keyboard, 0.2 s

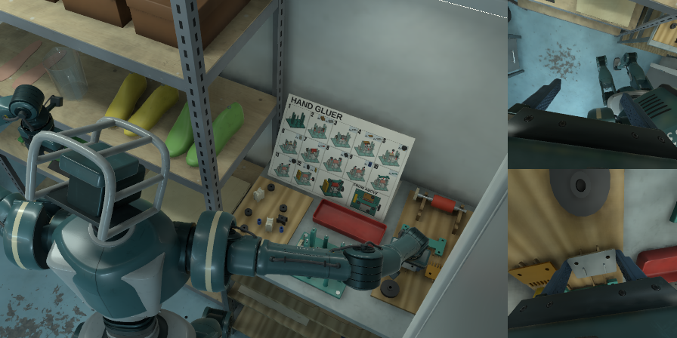R 421 1398 738, 11 97 23, -90 0 44, 79. L -515 989 810, 0 100 0, 88 0 -47, 110. Base. Camera 1421, -2 79 62, 100 2 0

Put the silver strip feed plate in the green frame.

R> a2 r19 s1 x6
